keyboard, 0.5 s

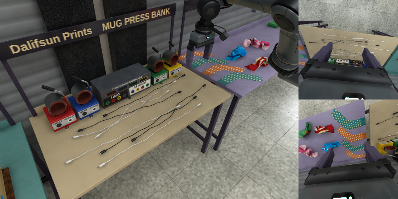R 758 388 1385, 0 100 0, -83 0 -56, 94. L 212 408 723, 0 100 0, -83 0 -56, 94. Base. Camera 1730, 0 66 75, 100 0 0

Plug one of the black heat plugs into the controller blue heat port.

B 98 102 -5.7
